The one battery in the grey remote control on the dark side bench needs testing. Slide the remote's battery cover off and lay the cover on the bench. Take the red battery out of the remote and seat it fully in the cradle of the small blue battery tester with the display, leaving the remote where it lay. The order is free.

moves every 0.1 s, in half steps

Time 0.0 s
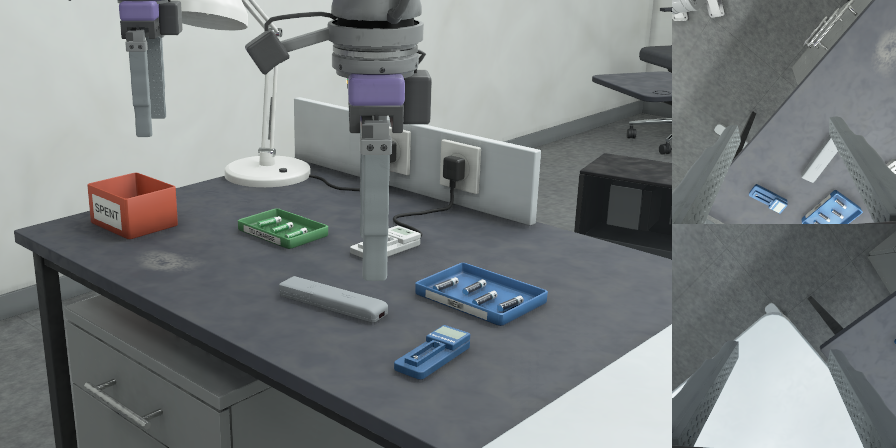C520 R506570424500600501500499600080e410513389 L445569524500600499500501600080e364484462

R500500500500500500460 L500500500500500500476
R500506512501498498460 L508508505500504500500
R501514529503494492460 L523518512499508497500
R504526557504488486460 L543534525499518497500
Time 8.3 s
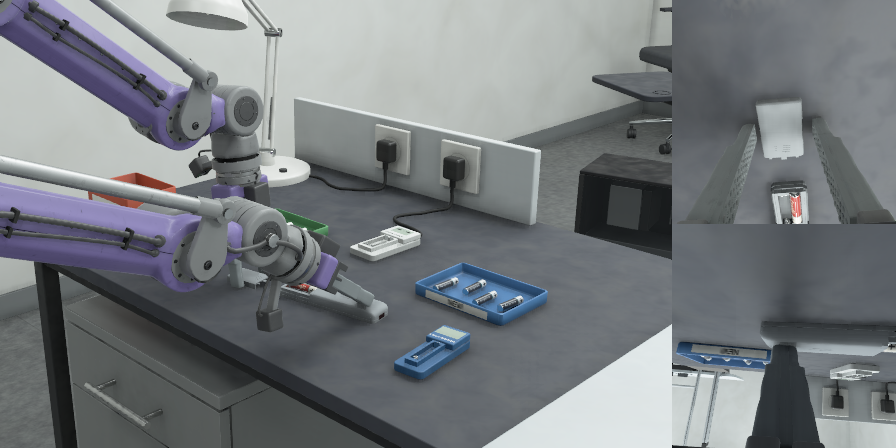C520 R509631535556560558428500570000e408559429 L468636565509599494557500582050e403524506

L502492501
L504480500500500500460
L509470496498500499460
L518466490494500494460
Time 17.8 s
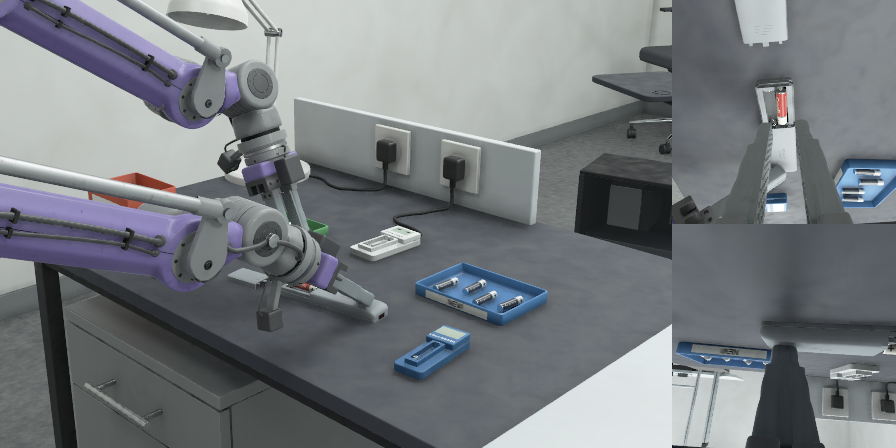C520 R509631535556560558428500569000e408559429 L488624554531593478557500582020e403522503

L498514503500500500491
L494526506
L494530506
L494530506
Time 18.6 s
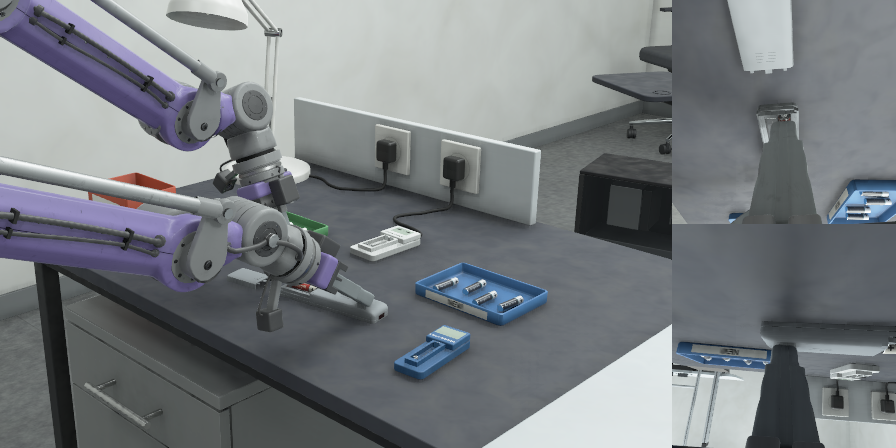C520 R509631535556560558428500570000e408560429 L486632555531593478557500582000e404525505

L501522503
L500522504
L496522507
L495522508
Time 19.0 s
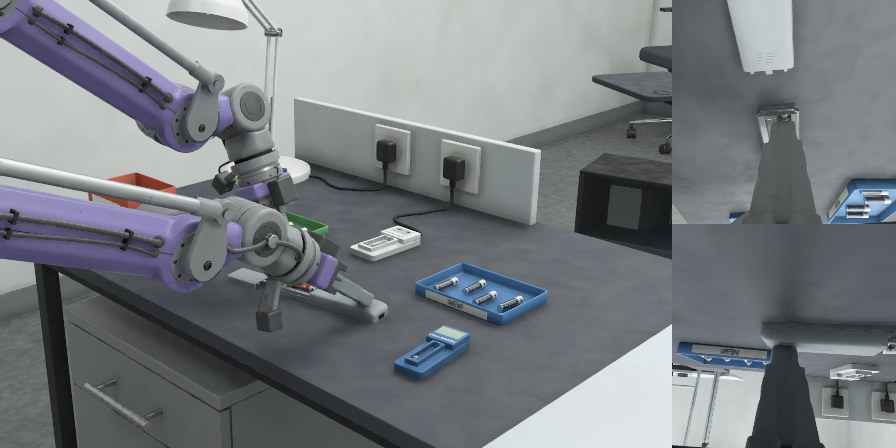C520 R509631535556560558428500569000e408560429 L486632555532592478557500582000e404525505

L494522510
hold
hold
hold
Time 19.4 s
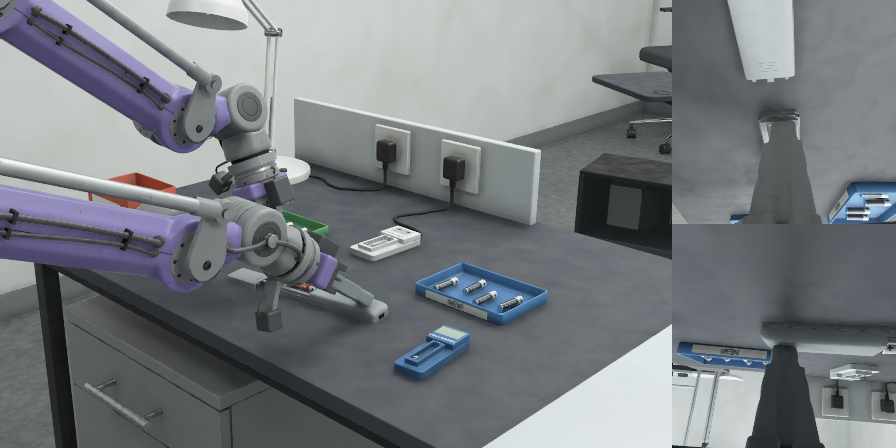C520 R509631535556560558428500570000e408560429 L484632555532592478557500582000e404525506

L502506504
L504494505
L509492501
L513498494
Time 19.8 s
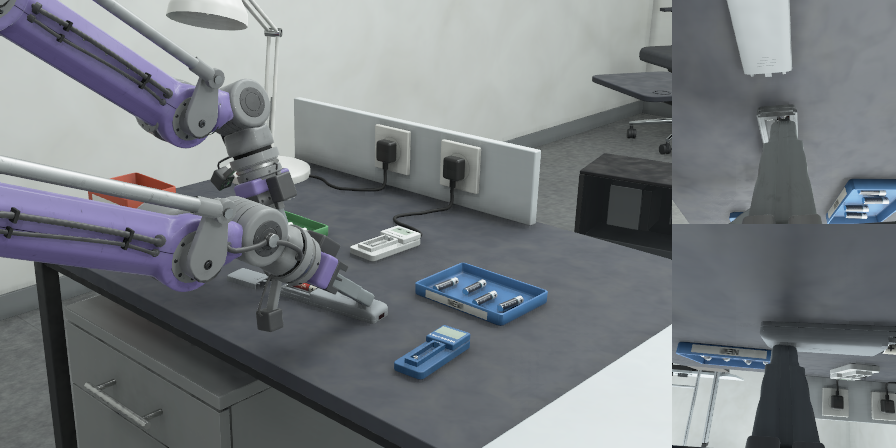C520 R509631535556560558428500570000e408559429 L485631555531593478557500582000e404524505

L510510495
L506516499
L503520502
L503522502
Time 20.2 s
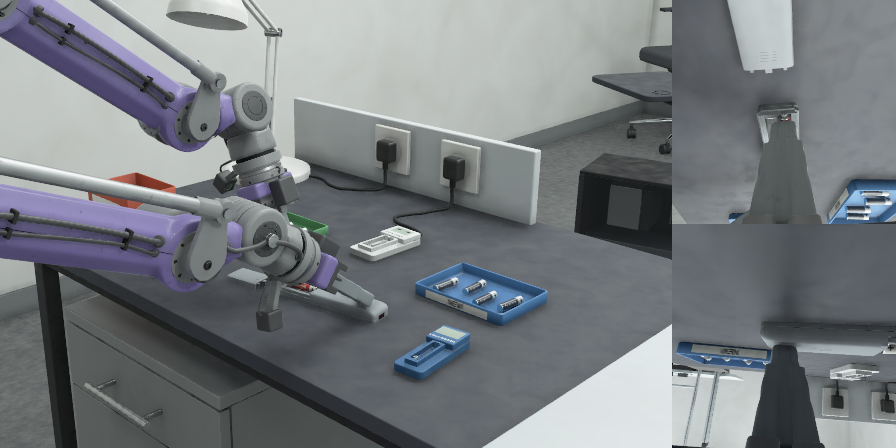C520 R509631535556560558428500570000e408560429 L486632555531593478557500582000e404525505

L501522503
L498522506
L496522507
L495524508
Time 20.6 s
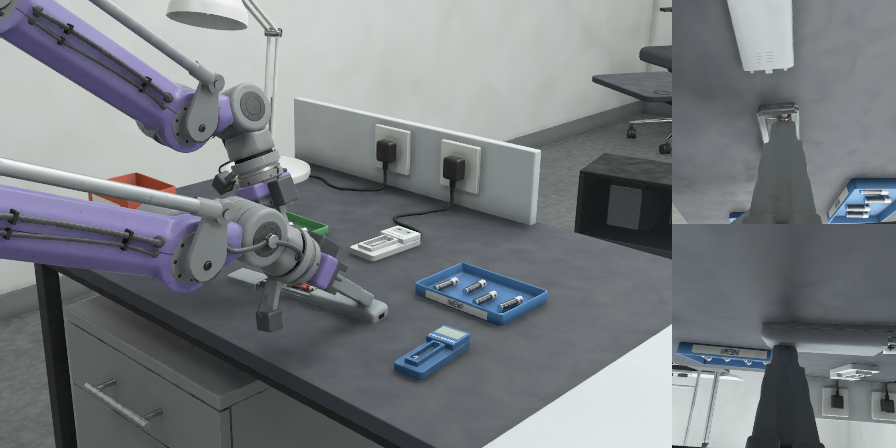C520 R509631535556560558428500569000e408560429 L486632554532592478557500582000e404525505

L494524510
hold
hold
L491522511
L490522512
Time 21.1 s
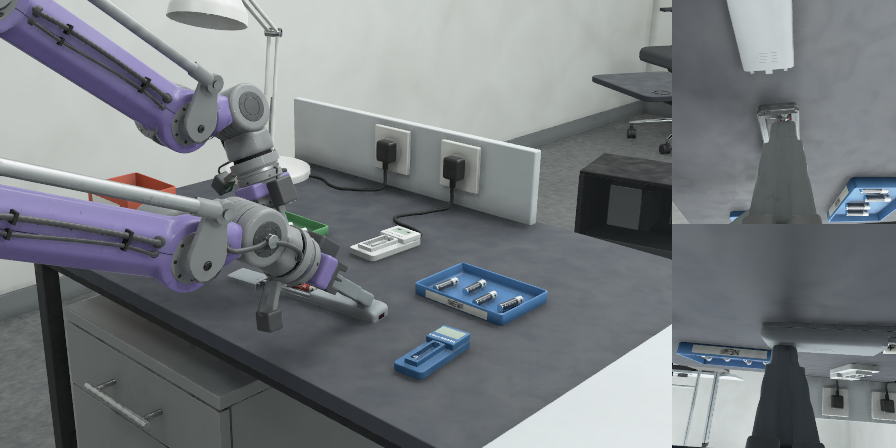C520 R509631535556560558428500569000e408560429 L486632554533592478557500582000e404525506

hold
hold
hold
L501506506501500503514
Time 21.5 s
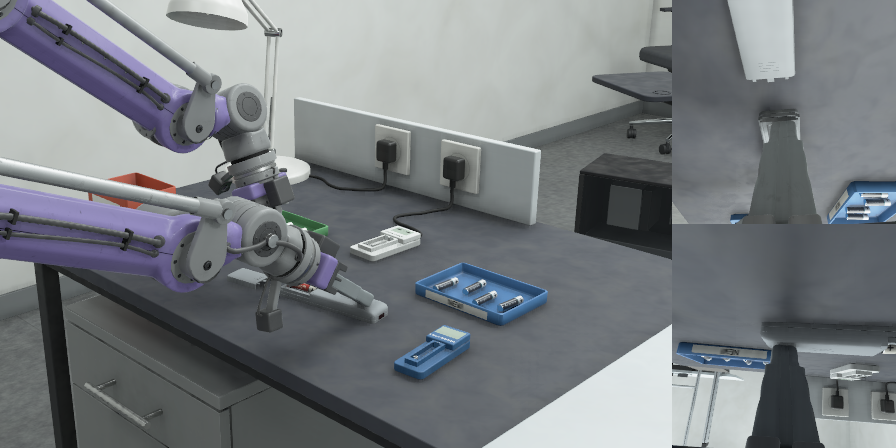C520 R509631535556560558428500569000e408560429 L484632555532592478557500582000e404525506

L504494505502500504513
L510488499513498509500
L516486489529498514500
L522494483543498518500
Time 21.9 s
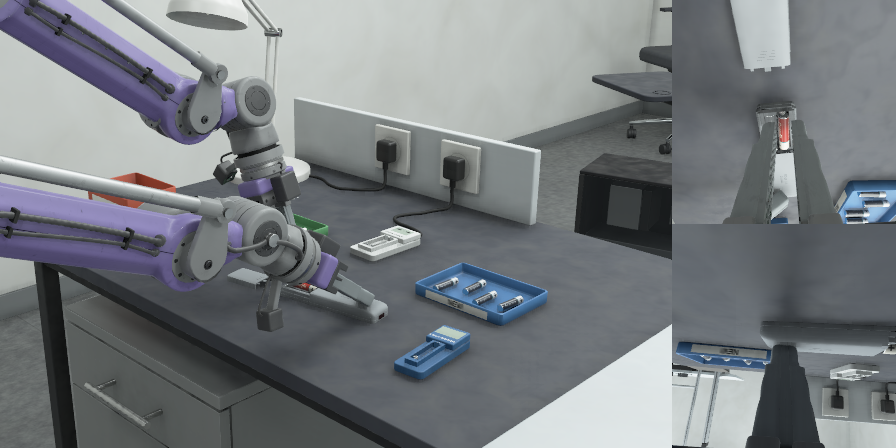C520 R509631535556560558428500570000e408560429 L486630555527596488556494582013e404521501

L525502483551496521500
L520506487540498516500
L514508493525498509500
L507508500
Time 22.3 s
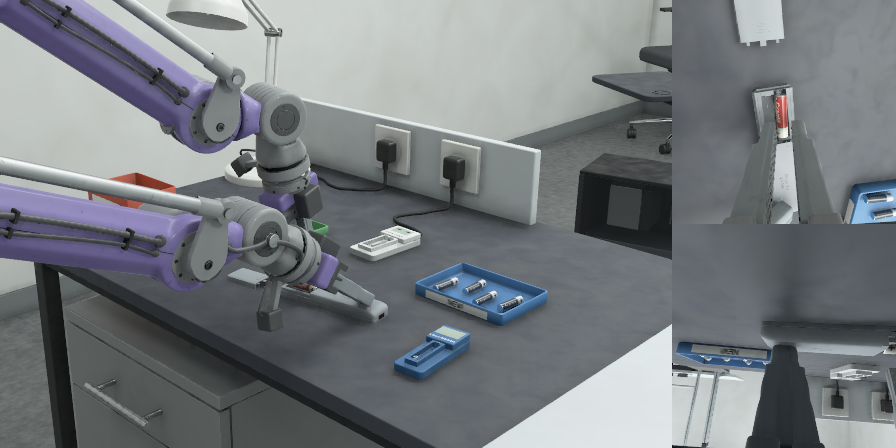C520 R509631535556560558428500569000e408560429 L490630552516597517556477579013e408518492

hold
L502504501
hold
L502506501
L501510503500502500500
L501514503500504500500
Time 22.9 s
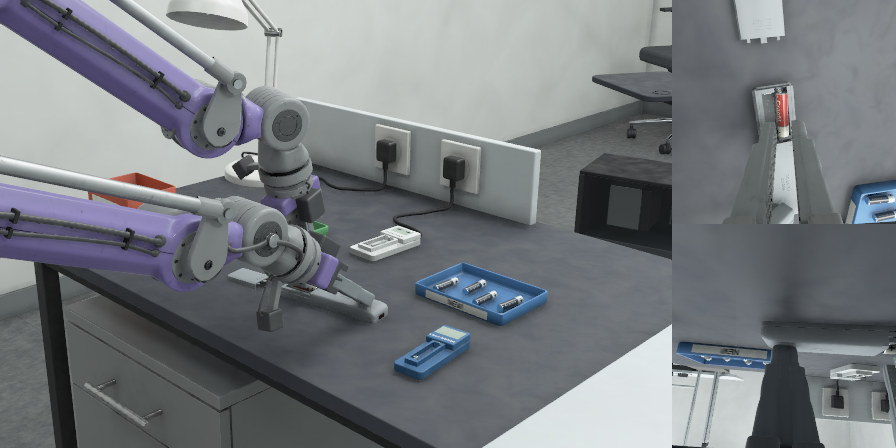C520 R509631535556560558428500570000e408559429 L490631551516597518557476579013e408518491

L502516504
L504516505
L504516505
L506518506
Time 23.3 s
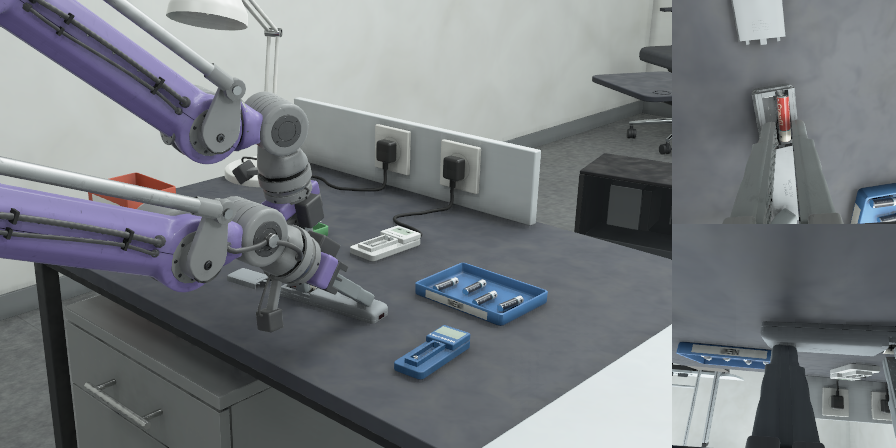C520 R509631535556560558428500570000e408560429 L490632551516597518558476578013e409519492

L506520506
L506522506
hold
hold
L506512506
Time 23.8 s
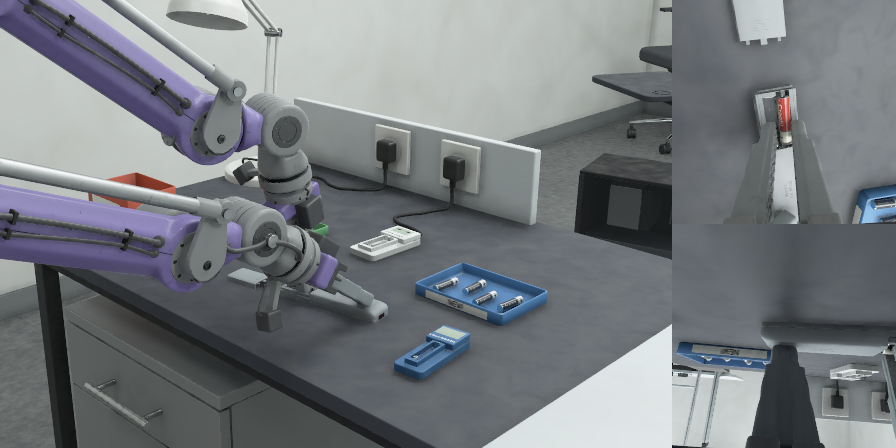C520 R509631535556560558428500570000e408560429 L490633551516597517558477578012e409520492

L503506507
L503506507
hold
hold
L506506506
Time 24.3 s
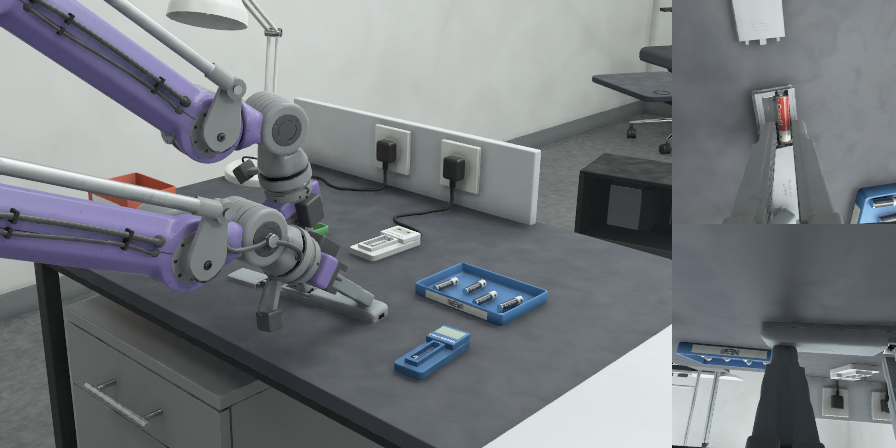C520 R509631535556560558428500570000e408560429 L490632551516597517558477578013e409519492

L506502506
L507504507
L506508506
L504510505
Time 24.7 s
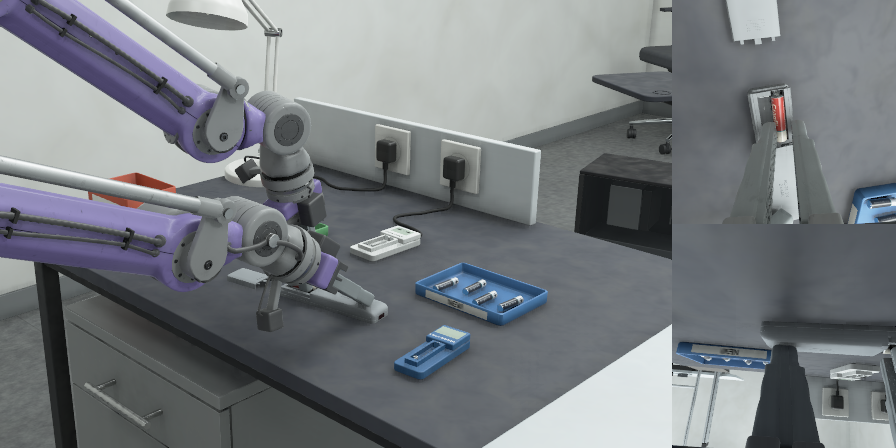C520 R509631535556560558428500570000e408559429 L491632552516597518558476578013e409520492

L504512505
L504514505
L504516505
L506516506
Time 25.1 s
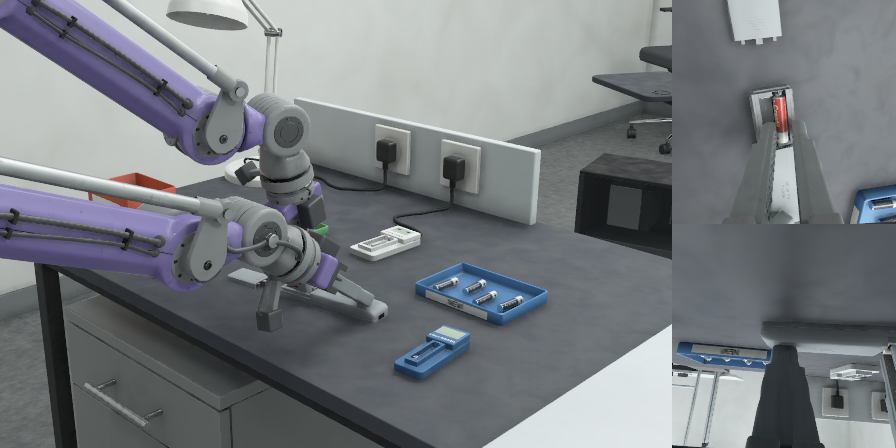C520 R509631535556560558428500570000e408560429 L490633552516597518558476578013e409520493

L506516506
hold
hold
hold
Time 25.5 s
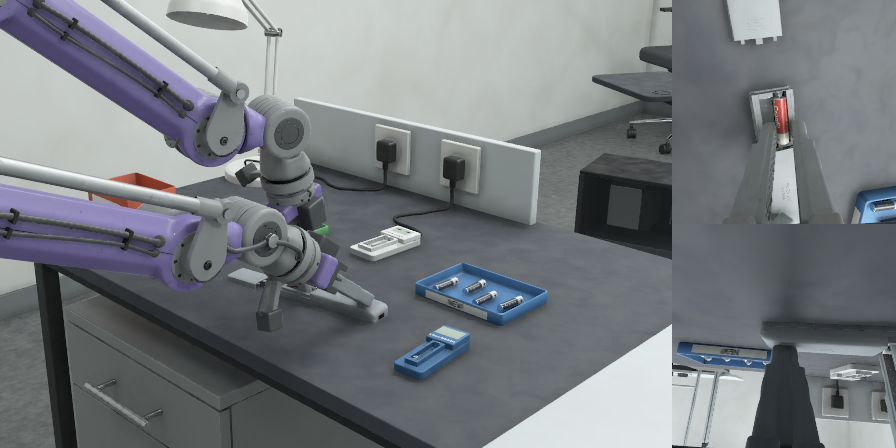C520 R509631535556560558428500570000e408560429 L491633552516597517558477578013e409521493

hold
L506516506
L506518506502500501487
hold
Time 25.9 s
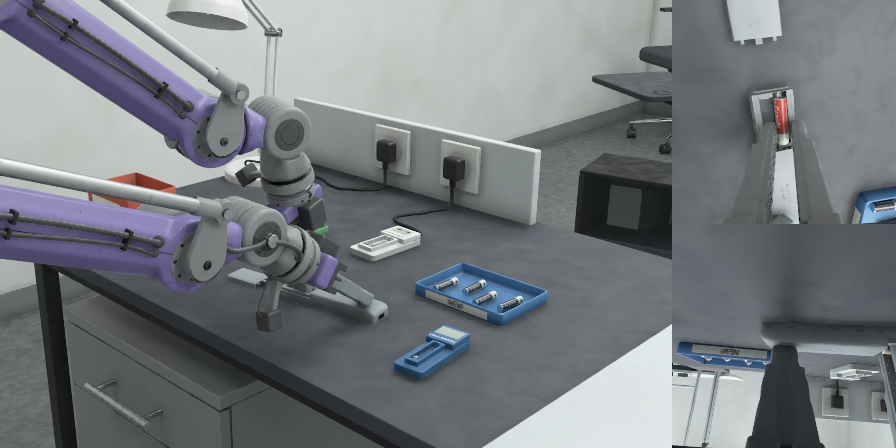C520 R509631535556560558428500570000e408560429 L491633552516597518558476578012e410521493

L504518505
hold
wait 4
L506518506
L504518505
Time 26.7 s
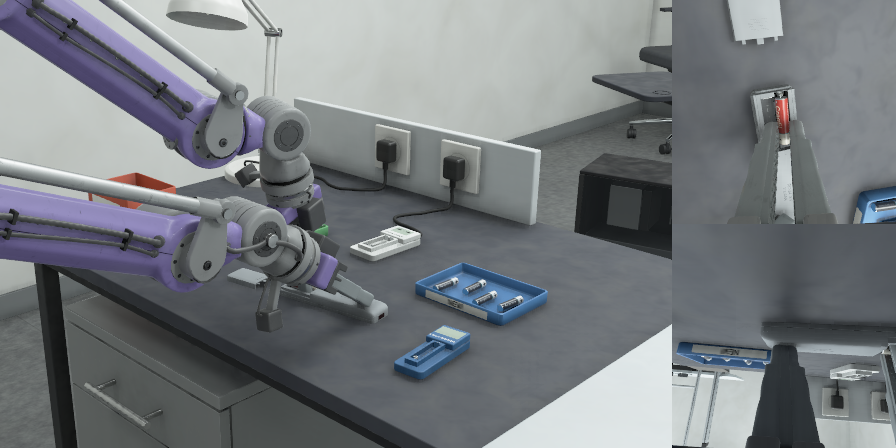C520 R509631535556560558428500570000e408560429 L490634552516597518558476578009e409521492

hold
hold
L501514506
L499512509
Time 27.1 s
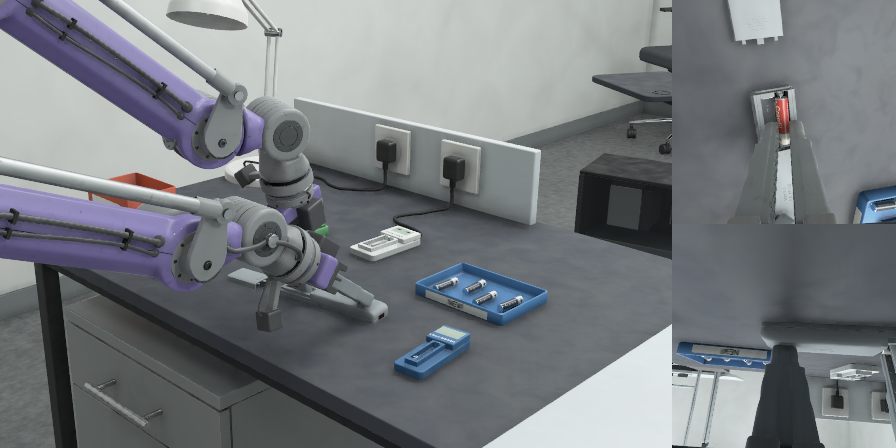C520 R509631535556560558428500570000e408560429 L490634552516597519558475578009e409520492

L496508510
L495504511497500501500
L495502511495498497500
L495500511494498491500
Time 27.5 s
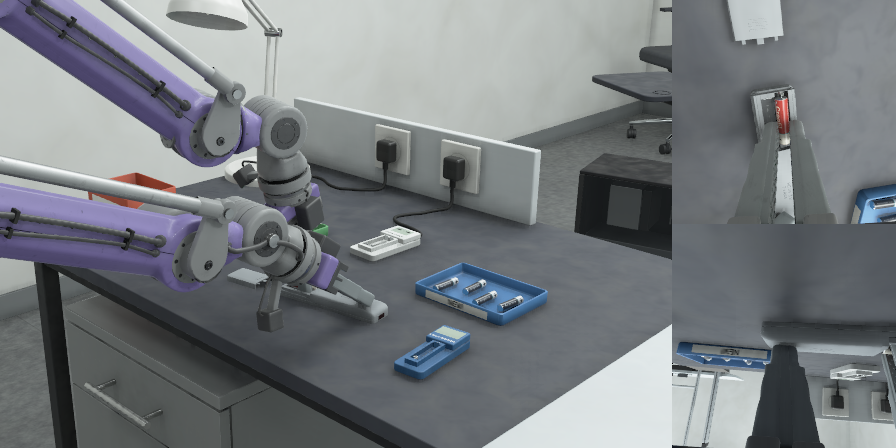C520 R509631535556560558428500569000e408559429 L490633552519597516557476578009e409520493

L495498511493498488500
L496496510491498487500
L497494508488498485500
L497494508489498484500
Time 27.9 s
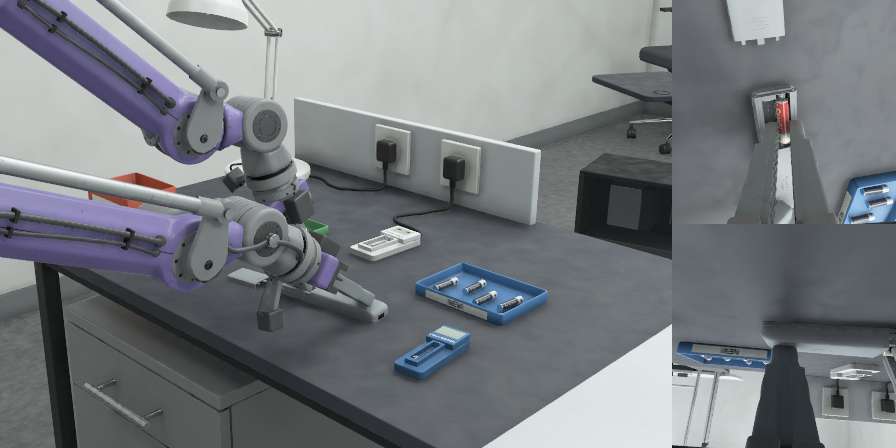C520 R509631535556559558428500569000e408559429 L490632552530595508555476580009e406518495

L497496508
L497498508499496497500
L499498509500498500500
hold
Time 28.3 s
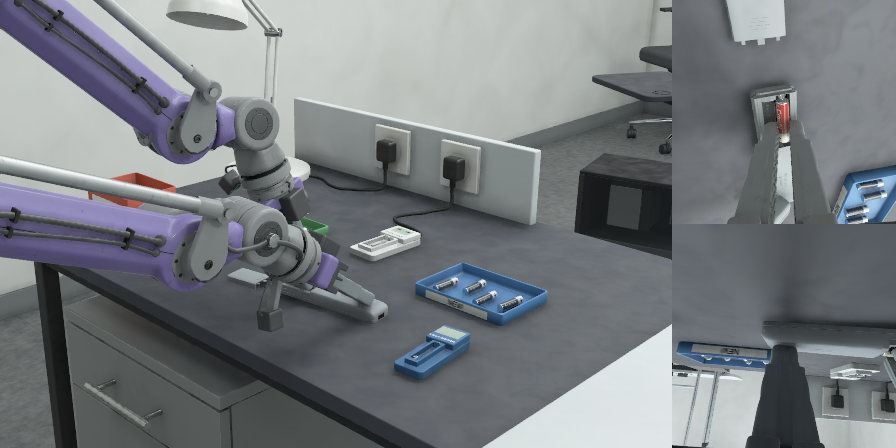C520 R509631535556559558428500569000e408559429 L490632552532594506555476580009e405518496

hold
R502526501 L496500507
R502528501 L493502507
R502532501 L491502511
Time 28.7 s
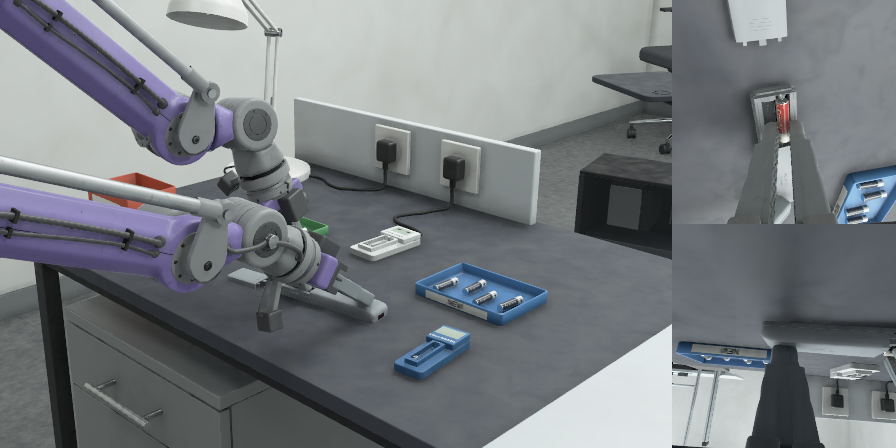C520 R509631535556559558428500569000e408559429 L490632552533594506554476581009e405518496

R500534500 L490502512
L489502514
L488502516
L488500516
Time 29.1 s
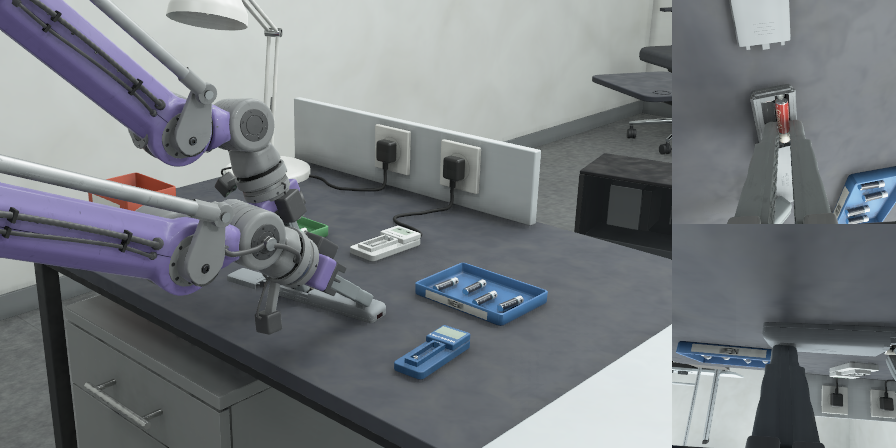C520 R509631535556558558428500569000e408559429 L489633552534594505554476581009e405518496

hold
hold
hold
L497502512
L501500510
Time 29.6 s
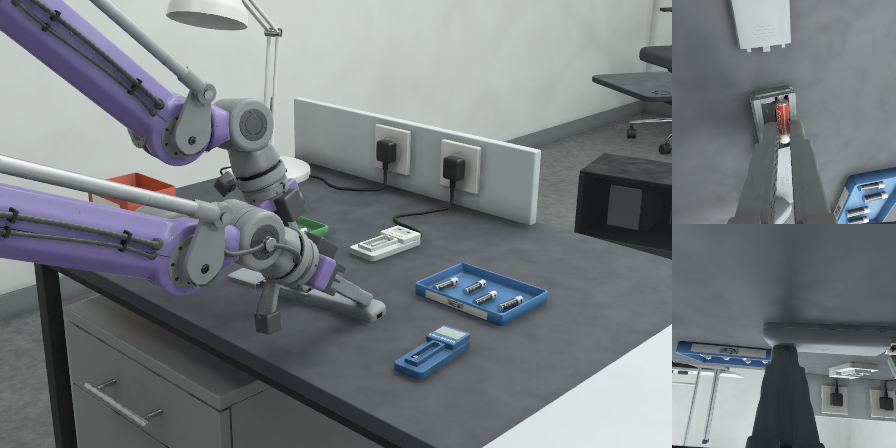C520 R509631535556558558428500569000e408559429 L489633552533594505554476581009e405518496

L503500507504498505500
L506498506506498509500
L506498506509498513500
L506498506511498516500
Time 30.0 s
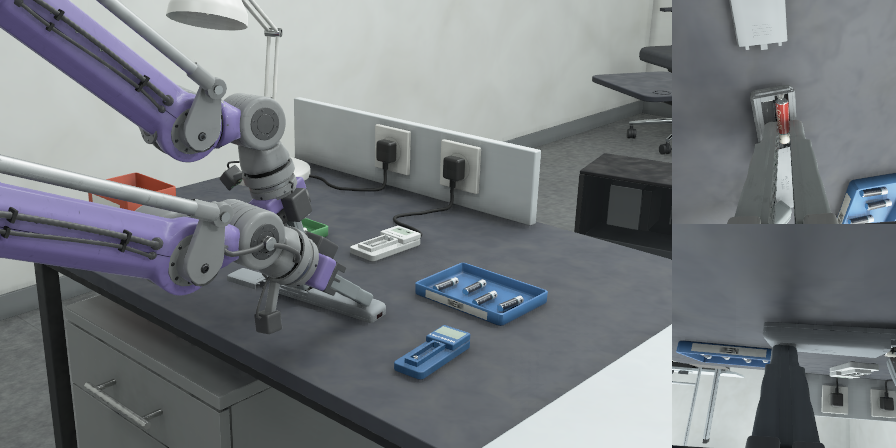C520 R509631535557558558428500570000e408559429 L489632552526596510555477580009e406518495

L504498505509498520500
L504498505507498523500
L504500505502498527500
L504498505501496529500
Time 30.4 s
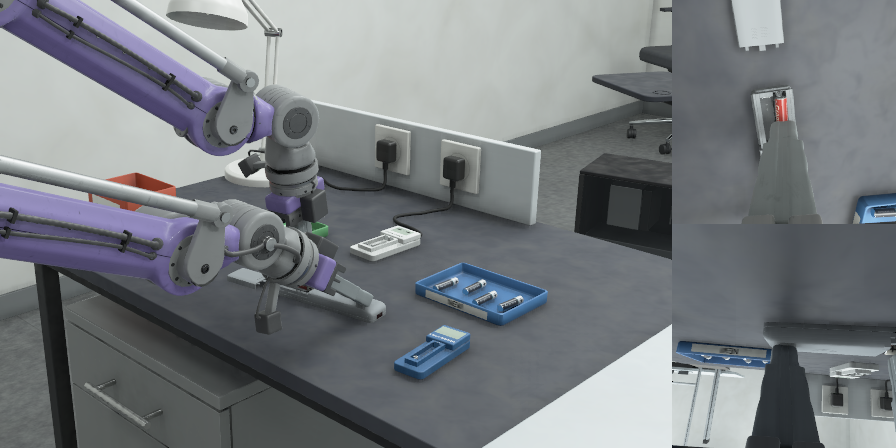C520 R509631535557558558428500570000e408559429 L489631553507599514558485580000e410522494

L503500502499494528500
L502504501498494525500
hold
L503504502500500504500
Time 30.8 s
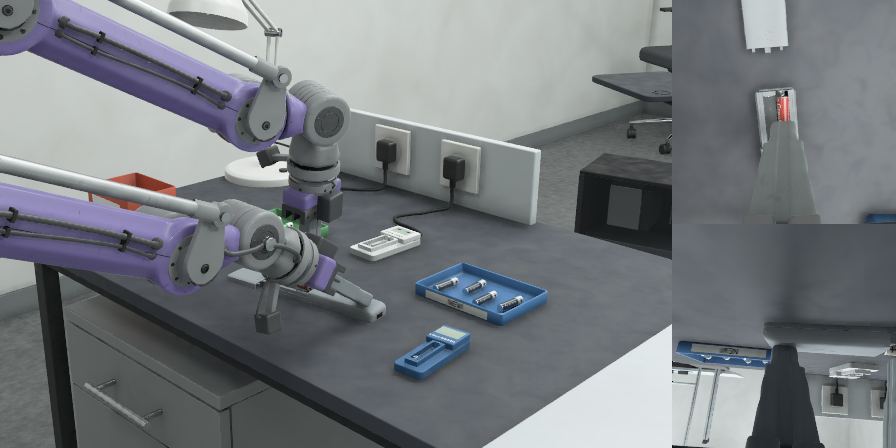C520 R509631535557558558428500569000e408559429 L489631552493599513557493582000e414528494

L503504502
hold
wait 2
L505506503
L507508504
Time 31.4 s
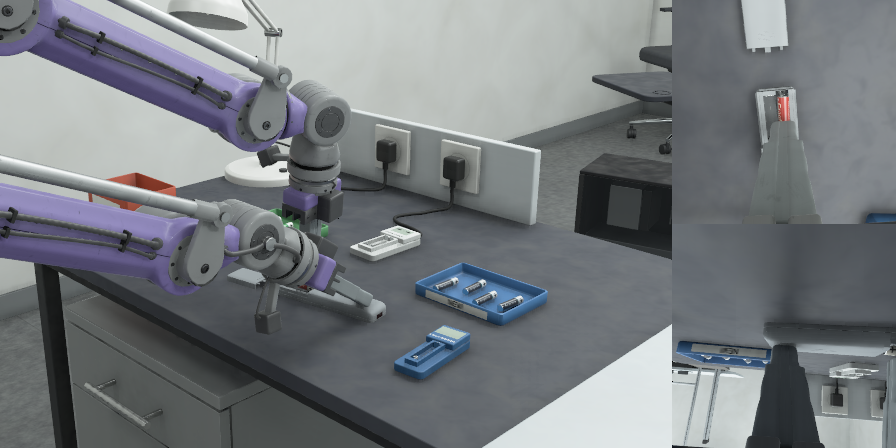C520 R509631535557558558428500569000e408559429 L489631552493599513557493582000e414529494

hold
hold
hold
R505522503 L501502503499500502514
R505510503 L498498506500500500500
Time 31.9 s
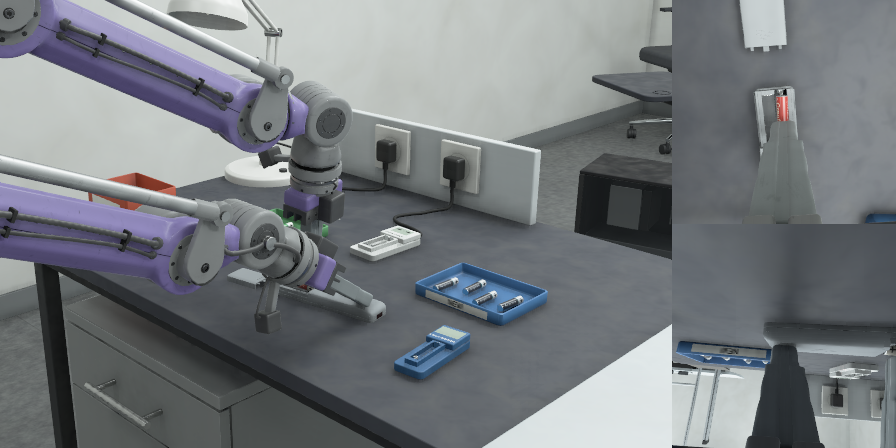C520 R509631535556559558428500570000e408559429 L489631552493599513557493582000e414529494

R497498508497496505500 L495496508500502488500
R486488515499490502500 L487496509499506476500
R468486527501478498500 L482496510499508468500
R457494537504470498500 L482498510500506467500
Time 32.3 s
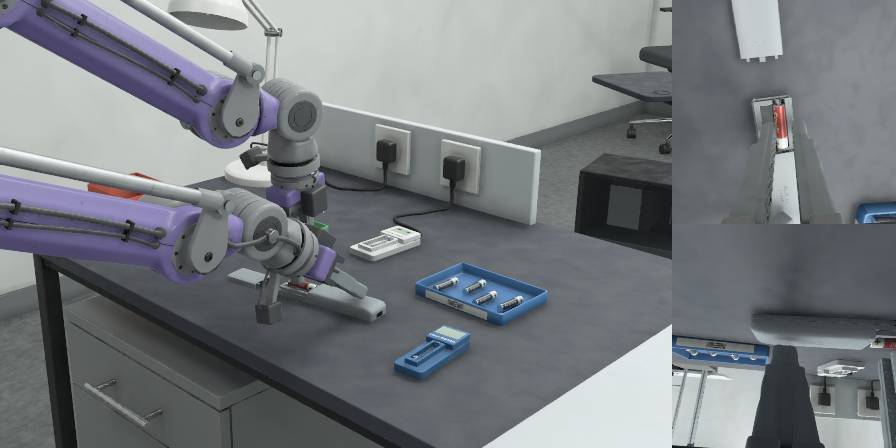C520 R506629539551560562422500563000e408557429 L487630555509599513558485580014e408520494

R461506535504472498500 L488504507499504476500
R471514527504478498500 L496508507
R481518514 L500510504499502497500
R493522503 L502508501
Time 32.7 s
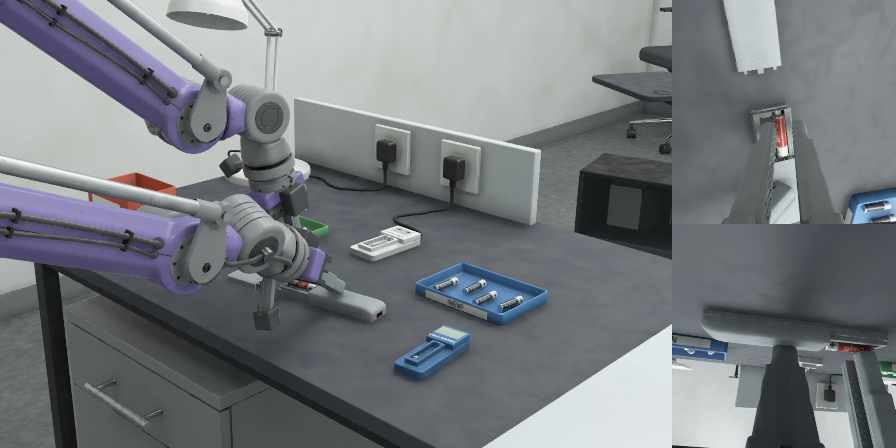C520 R500630544542557571414500550000e407559430 L486631556520597512558478578014e405517495

R497526501 L500506500
R501534498
R503536499
hold
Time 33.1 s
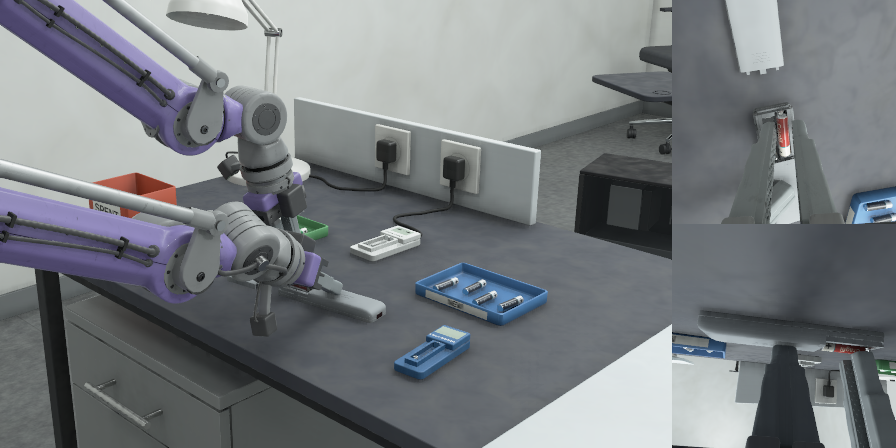C520 R499631544542554572414500550000e408559430 L485631555520597512558478578014e406517495

hold
L504506505
L505508508
L506512509
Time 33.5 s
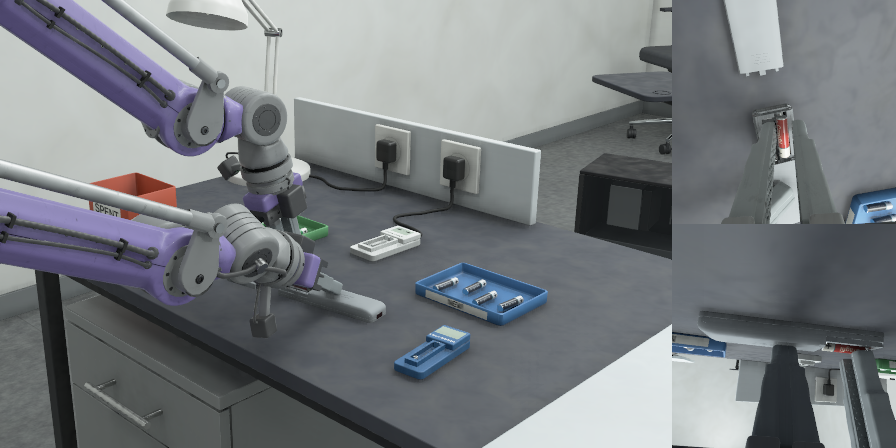C520 R499631544543554573414500550000e408559430 L485631556520597512558478578014e406518495

L506514506
L505514503
L507512504
L506512506
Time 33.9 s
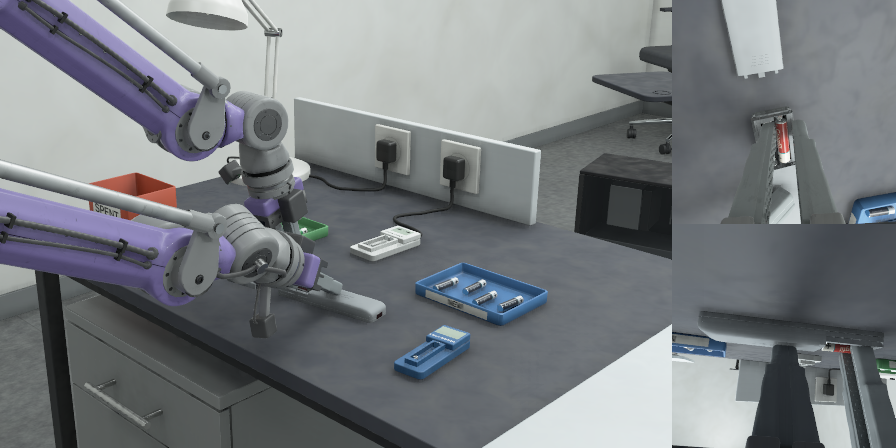C520 R499631544543554573414500550000e408559430 L486633556520597512558478578014e406519496

L504512505
hold
hold
L505514503503498507500
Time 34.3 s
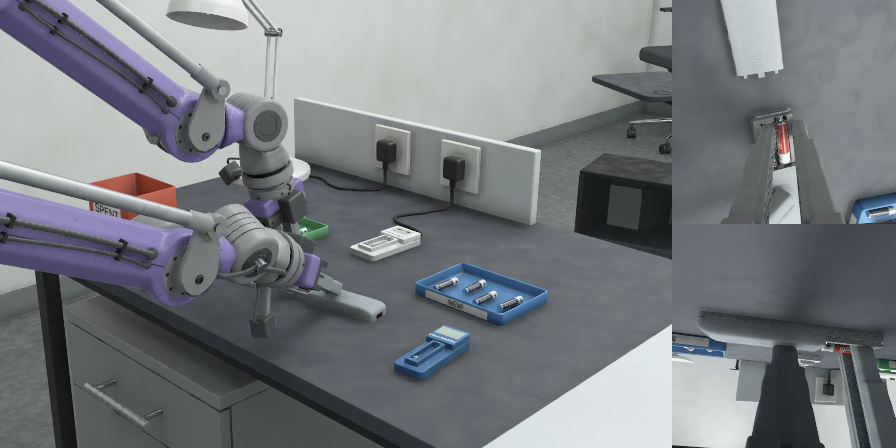C520 R499631544543554573414500550000e408559430 L486633556521597512558478578014e406519496

L505516503507496512485
L505516503505496510500
hold
hold
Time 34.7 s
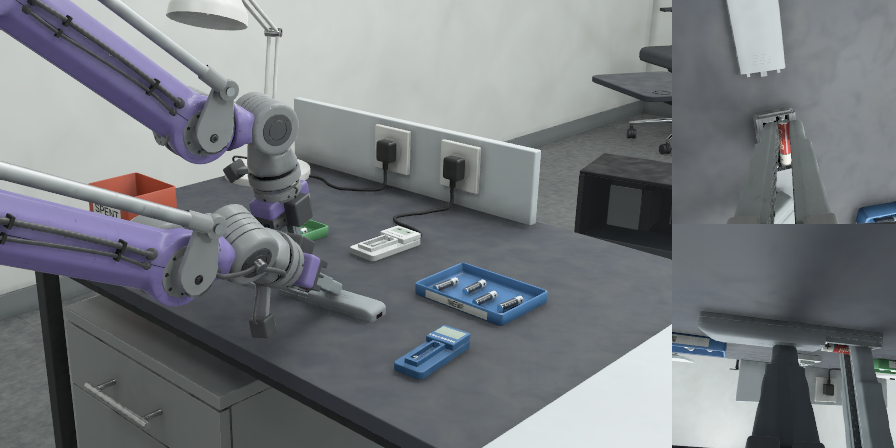C520 R499631544543554573414500550000e408559430 L485633556514597517558478578009e408520495

L506516506
hold
L507516504
hold
L505516503
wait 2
L505510503
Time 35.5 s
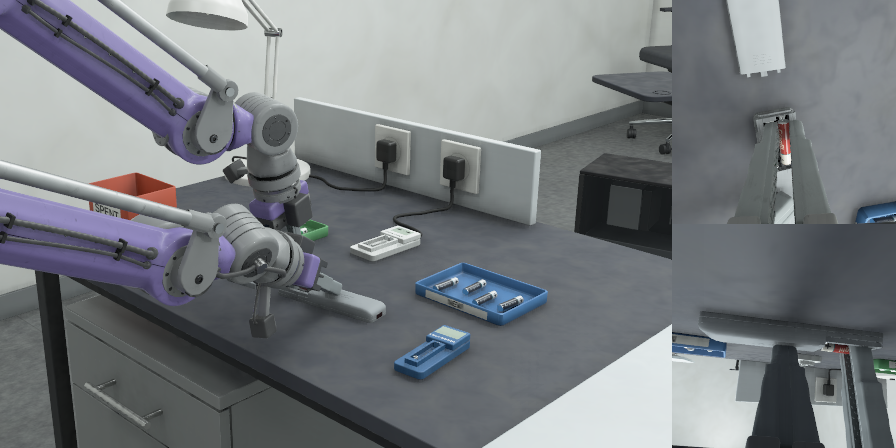C520 R499631544543554573414500550000e408559430 L485633556515597517558477578009e408520494

L504504505499500502500
L505500503501500506500
L505496503506500509500
L505494503509500513500
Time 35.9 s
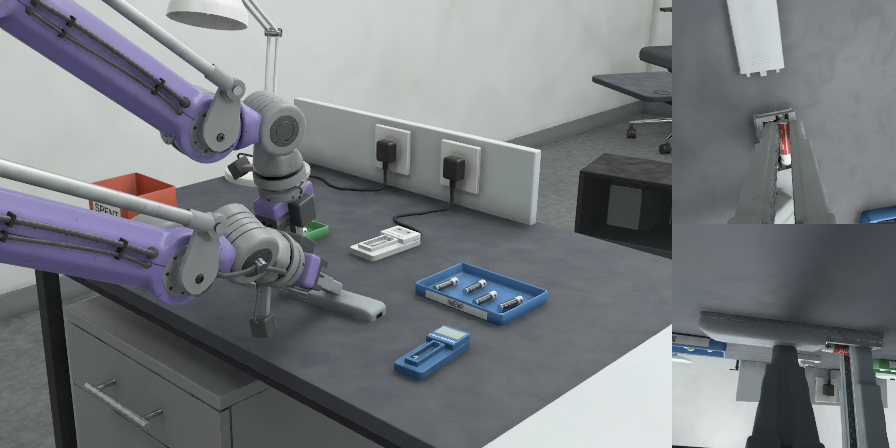C520 R499631544543554573414500550000e408559429 L485633556509598520559478578009e408520494

L505494503510500514500
L507494504509500513500
L507494504510500511500
hold
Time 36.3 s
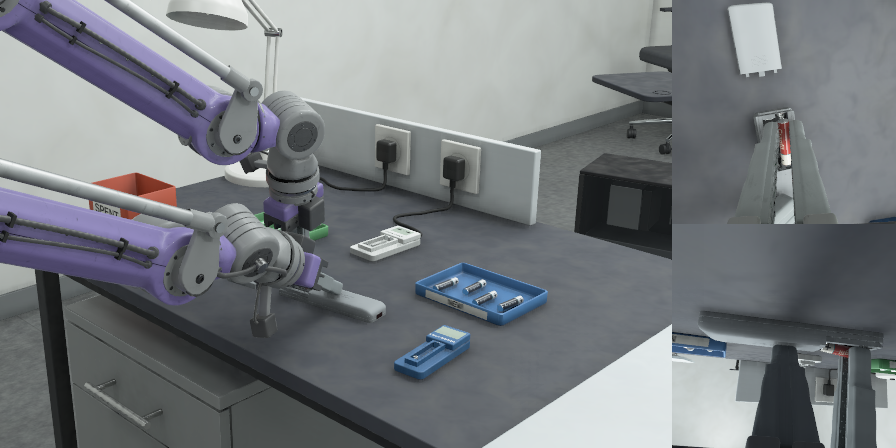C520 R499631544543554573414500550000e408559429 L486632556500596526561479576009e411522492

L506496502503500502500
hold
L506498502500500500500
L506498502500500500515
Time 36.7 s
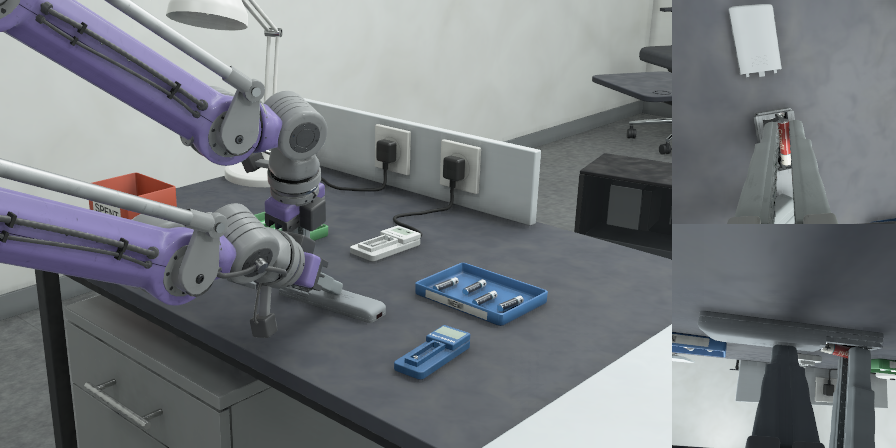C520 R499631544543554573414500550000e408559429 L486632556499596526561479577009e411523492

L505502503500500500509
L505504503
hold
L504506500497500501500
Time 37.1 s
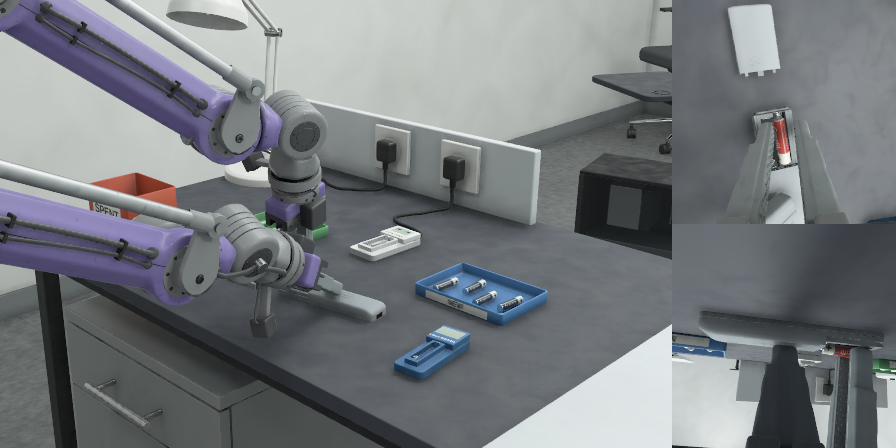C520 R499631544543554573414500550000e408559430 L486632556500596527561479576018e411523492

L506506499484500499500
L509506496469498497500
L511508498463498498500
L511510498465498499500
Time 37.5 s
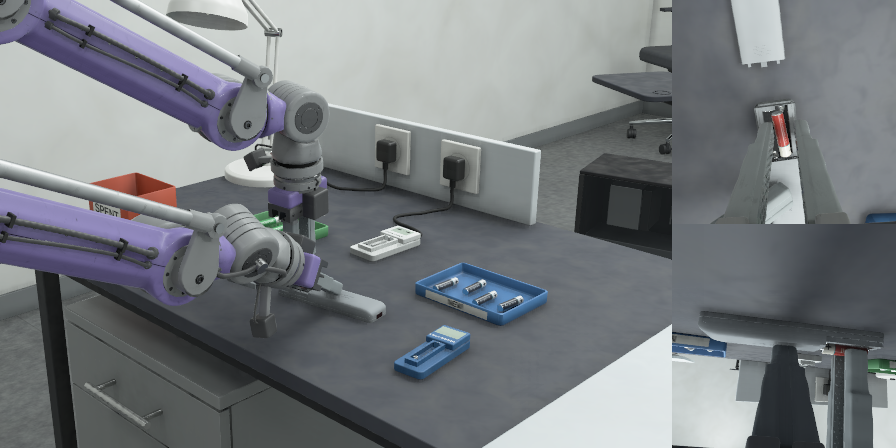C520 R499631544543554573414500550000e408559429 L487632554501600505560495580018e411526496

L510512499477498499500
L506514502
L504514500
L505514503
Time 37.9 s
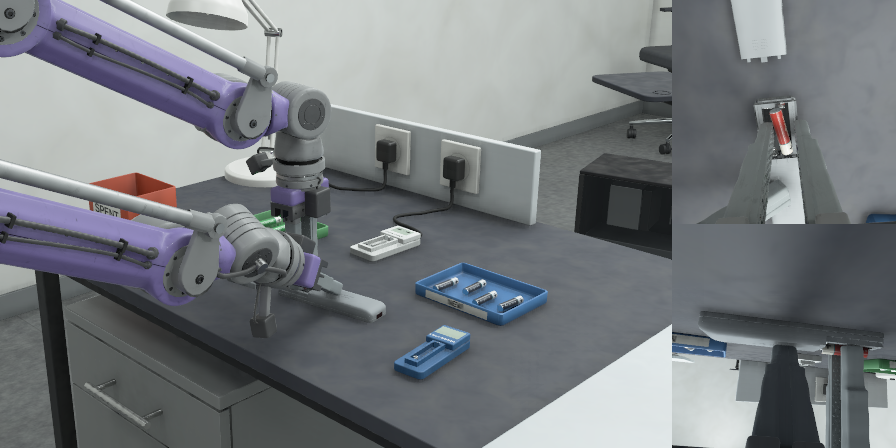C520 R499631544543554573414500550000e408559430 L488633554501600499559500581018e412530499

hold
hold
L505512503500492500493
L503510502500484500500
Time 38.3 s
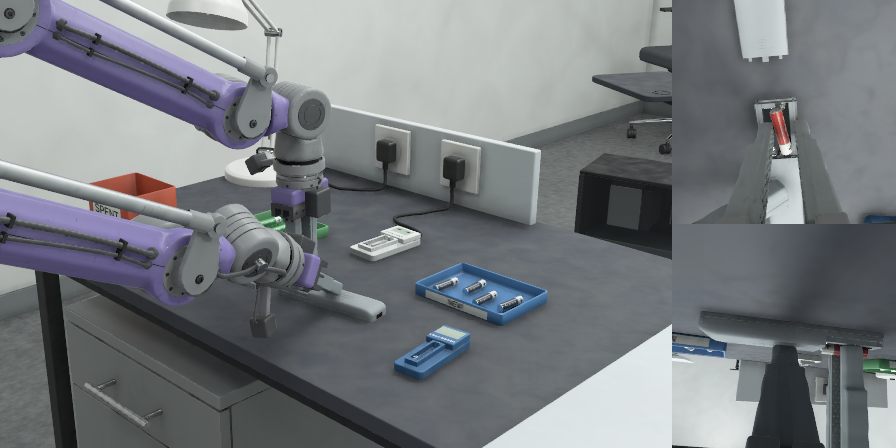C520 R499631544543554573414500550000e408559430 L487633554501600499556500583014e412530499

L503510502497480501500
L507510504498480499496
L505510503500486500500
L505508503500494500497
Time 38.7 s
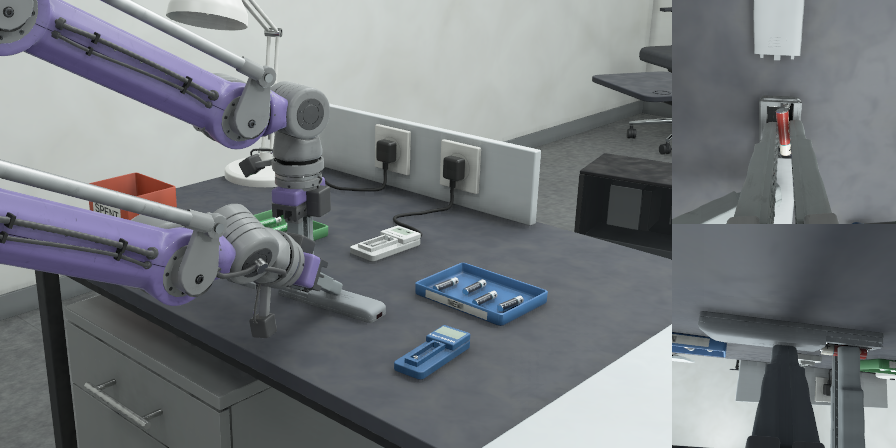C520 R499631544543554573414500550000e408559430 L487633554502600499546500589009e411529499

hold
L505508503500500500497
L505504503500500500497
L505496503500500500497
L504484505500500500497
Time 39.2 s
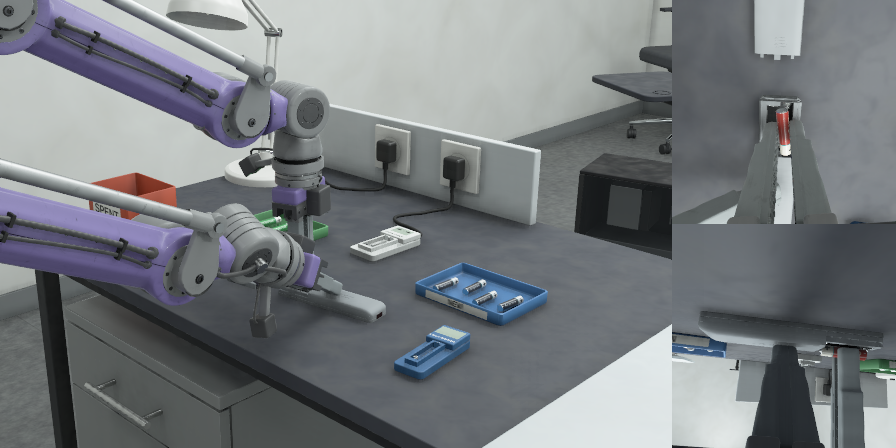C520 R499631544543554573414500550000e408559429 L488632554502600499546500589009e411529499

L502476504499500502497
L502476504499500502497
L504480505500500500497
L504490505500500500497
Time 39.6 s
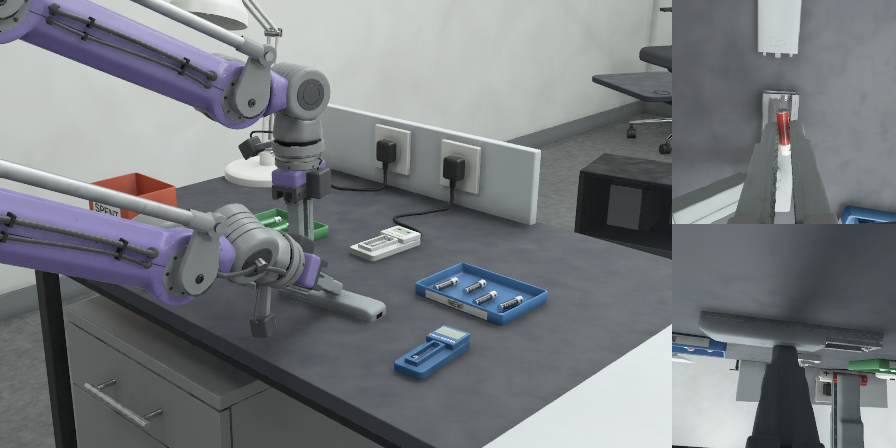C520 R499631544543554573414500550000e408559429 L487627554502600498546501589009e410526498

L503500502500500500497
L503506502500500500497
L504506505499500502497
L504506505499500502497
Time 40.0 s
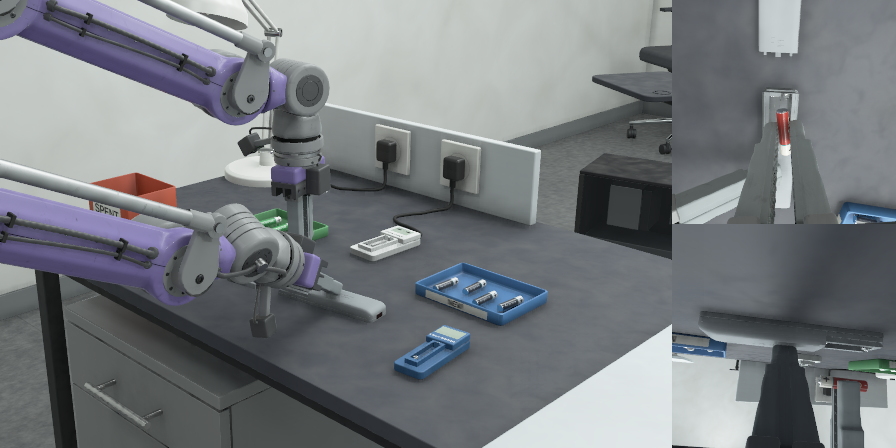C520 R499631544543554573414500550000e408559429 L487625554502600499546500589009e410526498

R503534502 L502506504500500500497
R503528502 L503506502500500500497
R503518499 L503506502499500502497
R500502496 L503504502499500502497
